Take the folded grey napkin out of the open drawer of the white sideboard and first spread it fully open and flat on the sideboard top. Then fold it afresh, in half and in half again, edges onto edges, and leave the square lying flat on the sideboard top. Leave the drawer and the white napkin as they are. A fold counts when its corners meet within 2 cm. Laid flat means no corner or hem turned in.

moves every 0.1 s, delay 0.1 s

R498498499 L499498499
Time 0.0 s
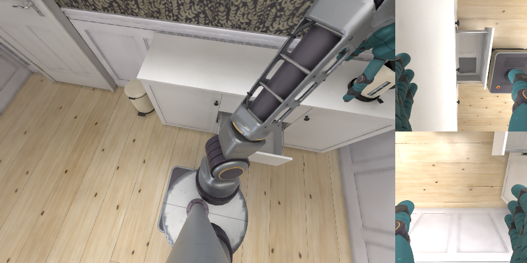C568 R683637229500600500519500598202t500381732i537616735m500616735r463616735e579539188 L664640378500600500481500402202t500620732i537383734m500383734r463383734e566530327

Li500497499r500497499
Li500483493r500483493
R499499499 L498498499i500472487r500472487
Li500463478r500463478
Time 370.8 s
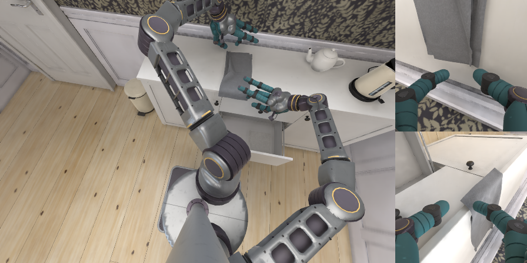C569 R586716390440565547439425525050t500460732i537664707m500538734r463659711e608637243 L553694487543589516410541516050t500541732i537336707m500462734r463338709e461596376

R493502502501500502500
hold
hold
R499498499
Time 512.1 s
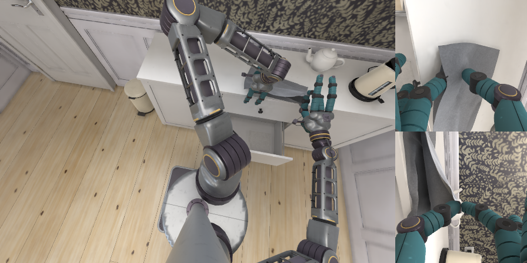C569 R657689383505500600500400500000t500483730i537642724m500510731r463624732e612683192 L590706417508586550516449585000t500516734i537375732m500490736r463376732e483582382

R502494502 L501486502494500501500
R504490504501501500500 L503479505491500502500
R506488506500503500500 L506475508490500502500
R507487508500504500500e501494511 L507473512491500501500e503497500
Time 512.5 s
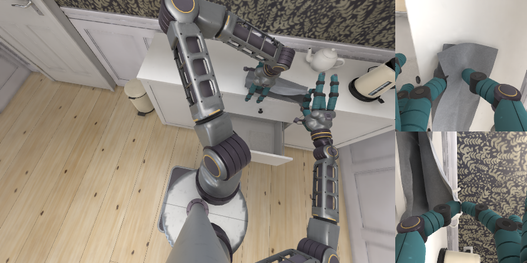C569 R659687384505500600500400500000t500483730i537642724m500510731r463624732e612682194 L591700419506591541518458589000t500516734i537375732m500490736r463376732e482579381

R506484510500503500500e501495513 L507474514493499501500e505501503
R506483512500503500500e501494516 L508477515494499501500
R508483513500504500500 L509478516495500501500
R509483515500504499500 L510478517496500500500
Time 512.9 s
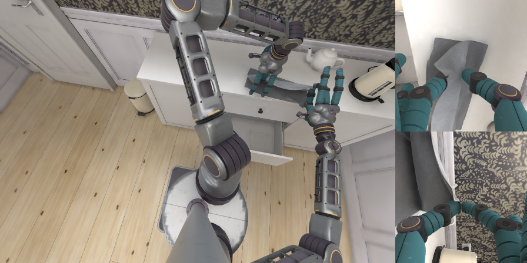C569 R663681389510500600500400500000t500483730i537642724m500510731r463624732e613679198 L595690424504595530518470594000t500516734i537375732m500490736r463376732e484578380

R509484517500504499500 L509480517497500500500
R509485519501505500500 L510481518497499501500
R509485520501505500500 L510482519497499501500
R509487520500505500500 L511484519497500500500e518509510
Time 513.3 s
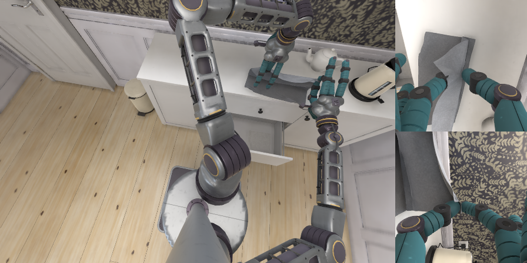C569 R667676397515500599500400500000t500483730i537642724m500510731r463624732e614674206 L600683432503597523518477596000t500516734i537375732m500490736r463376732e489578382

R510487520500505500500 L510486519498500500500e518511510
R509488521500505500500 L510487519498500500500
R510489521500505499500 L510487520498500500500
R510488521500505499500 L510487520498500500500
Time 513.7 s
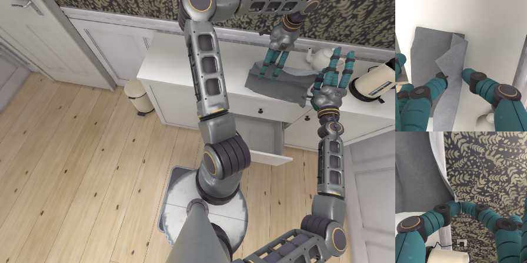C569 R672671407520500598500400500000t500483730i537642724m500510731r463624732e613668216 L604677440502598517519483597000t500516733i537375732m500490736r463376732e496581386

R509490521500505500500 L509488519499499501500
R508491518500505500500 L508490516499499501500
R506492513500505500500 L506492512
R504493508 L504494508501500500500
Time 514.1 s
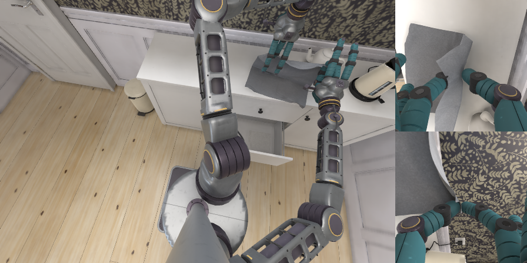C569 R677668415526501597500400501000t500483730i537642724m500510731r463624732e610664228 L608673448501599512518488598000t500516733i537375732m500490736r463376732e505583388

R501495505501502499500 L502494505501500499500
R501497502 L500496502
hold
R498497498500501500500
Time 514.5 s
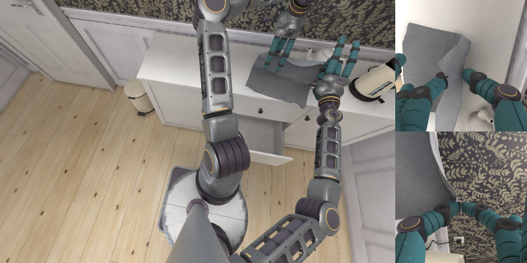C569 R678667418528500596500400500000t500483730i537642724m500510731r463624732e608663232 L610672450501599512518488598000t500516734i537375732m500490736r463376732e508584389

hold
hold
hold
hold
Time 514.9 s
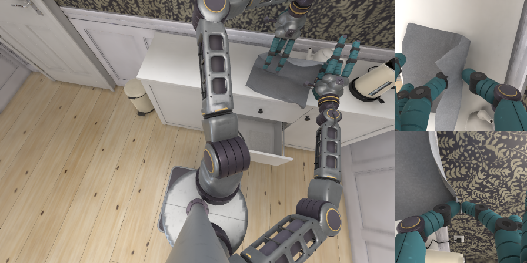C569 R678667418529500596500400500000t500483730i537642724m500510731r463624732e609663231 L610672450501599513518487597000t500516734i537375732m500490736r463376732e508584389

hold
R498497499
hold
hold
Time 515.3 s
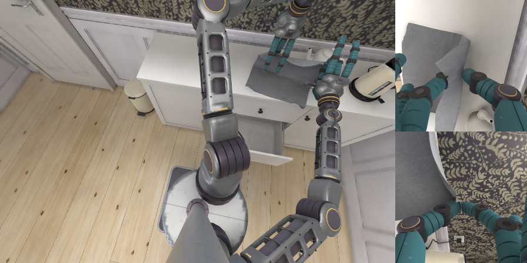C569 R678667418528500596500400500000t500483730i537642724m500510731r463624732e609663232 L610672450501599513518487597000t500516734i537375732m500490736r463376732e508584389

hold
hold
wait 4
R501498500 L501498501
R503499502499501500500 L504500503500501500500
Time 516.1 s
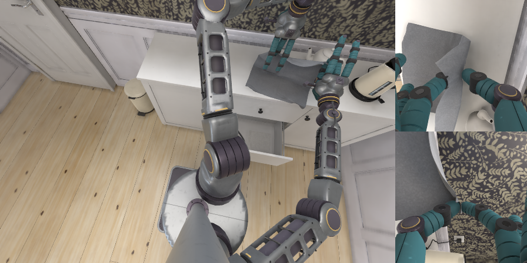C569 R678667418528500596500400500000t500483730i537642724m500510731r463624732e609663232 L610672450501599513518487597000t500516734i537375732m500490736r463376732e508584389

R505502504498503501500 L507501506500502500500
R507503505498504501500 L509502507500502500500
R508504506498504500500 L509503508501502500500
R507506505497504500500 L509504507501502500500
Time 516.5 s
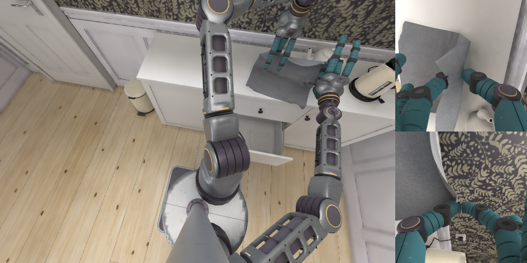C569 R681668420531502595501400502000t500483730i537642724m500510731r463624732e608660235 L613673453501599512520488597000t500516734i537375732m500490736r463376732e512586390

R506508505497505500500 L507505507
R504509504498505501500e493491516 L506505505501501499500
R502509503499504500500e494493517 L503505504
R502505502499503500500e493495514 L502504503
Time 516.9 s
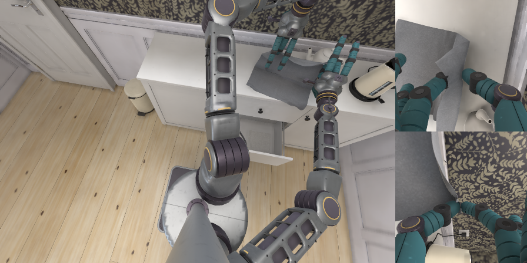C569 R684673422537505593502400505000t500483730i537642724m500510731r463624732e606657240 L617677456501599512522488597000t500516734i537375732m500490736r463376732e516589392

R501502501499502500500 L501502502
R500501500499502500500 L500500501
R499500500499501500500 L499499500
L499498500500501500500
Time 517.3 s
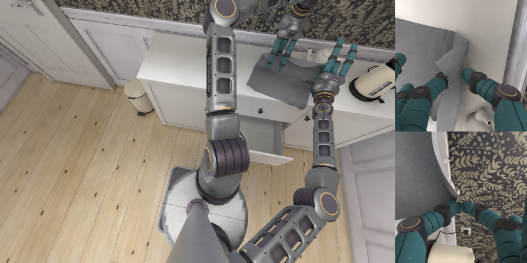C569 R685676423540506592502400506000t500483730i537642724m500510731r463624732e605656242 L618679457502599513523487597000t500516734i537375732m500490736r463376732e517591392

hold
R498497498
hold
hold
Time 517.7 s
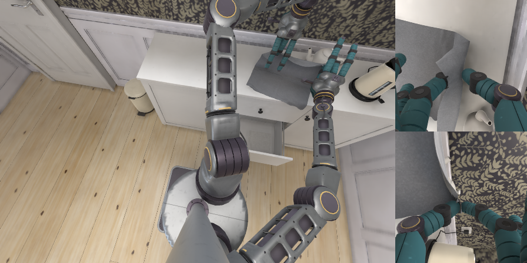C569 R686676424540506591502400506000t500483730i537642724m500510731r463624732e605655243 L618679457502599513524487596000t500516734i537375732m500490736r463376732e518591392

hold
hold
hold
hold
